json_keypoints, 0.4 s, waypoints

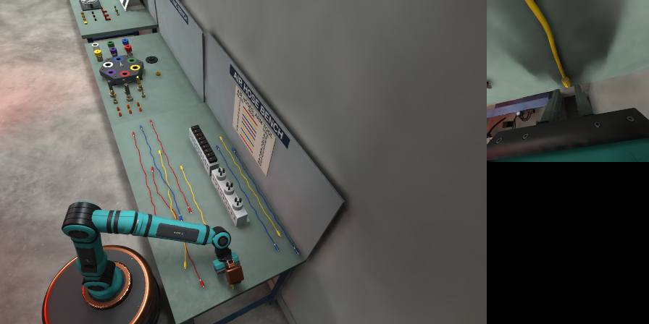R 535 -502 36, -15 -65 -74, 97 -23 0, 26. Base. Camera 204 -811 1450, 45 45 -77, 78 -62 9
{"arm": {"points": [553.3, -423.3, 124.8, 512.7, -496.4, 35.7, 557.5, -506.8, 35.7]}, "base": [0.0, 0.0, 0.000]}

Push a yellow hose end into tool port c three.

{"arm": {"points": [552.8, -423.4, 106.9, 512.7, -496.4, 17.6, 557.5, -506.7, 17.7]}, "base": [0.2, -0.5, 0.000]}
